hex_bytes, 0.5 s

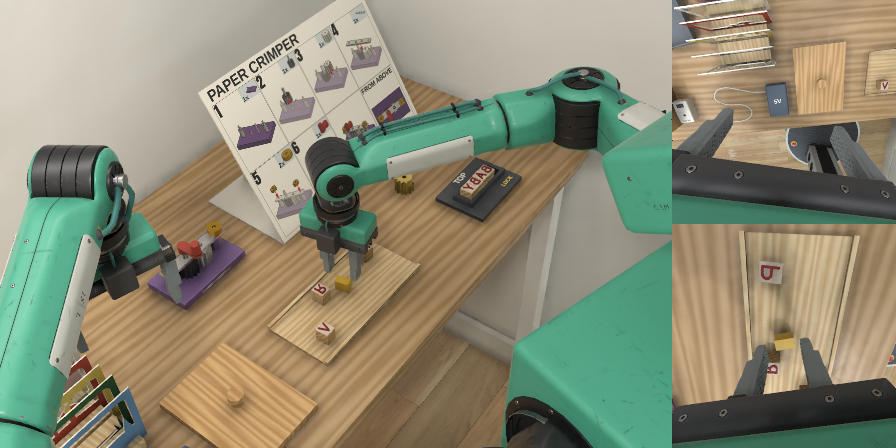R -51 955 883, 0 100 0, 90 0 -44, 36. L -289 717 602, 0 100 0, 82 0 57, 110. Camera 1013, -4 70 72, 100 6 0

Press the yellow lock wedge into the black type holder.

82080C8BF7F98017D4B2A801801800800800800000
